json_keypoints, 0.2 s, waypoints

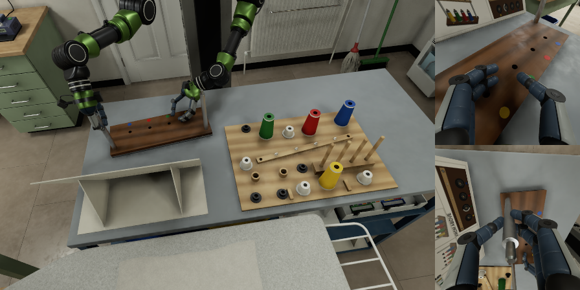R 544 -493 164, -1 0 -100, -100 -5 1, 4, tips 0 -12 144, 12 13 147, -12 6 145. L 448 -237 44, 56 -66 -50, -76 -65 0, 30, tips 0 24 145, 12 -23 147, -12 -23 147. Base. Camera 1207 -209 813, -59 10 -80, 22 98 -4
{"right": {"points": [544.4, -494.0, 284.1, 555.7, -492.8, 164.0, 531.5, -494.1, 164.2], "thumb": [0.0, -11.7, 144.2], "index": [11.5, 13.0, 146.5], "middle": [-11.5, 6.3, 145.3]}, "left": {"points": [380.3, -158.0, 104.0, 428.7, -253.4, 44.1, 466.9, -220.9, 44.2], "thumb": [0.0, 24.4, 145.2], "index": [11.5, -23.4, 146.5], "middle": [-11.5, -22.6, 146.6]}, "base": [0.0, 0.0, 0.000]}

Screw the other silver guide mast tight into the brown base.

{"right": {"points": [542.8, -495.5, 284.1, 552.5, -498.8, 164.1, 533.7, -492.0, 164.1], "thumb": [0.0, 8.8, 133.8], "index": [11.5, -7.8, 137.1], "middle": [-11.5, -7.2, 138.3]}, "left": {"points": [380.7, -157.4, 100.4, 427.4, -253.7, 39.9, 467.9, -219.1, 39.7], "thumb": [0.0, 24.9, 145.3], "index": [11.5, -23.3, 146.6], "middle": [-11.5, -29.4, 148.6]}, "base": [-0.4, -0.3, -0.001]}
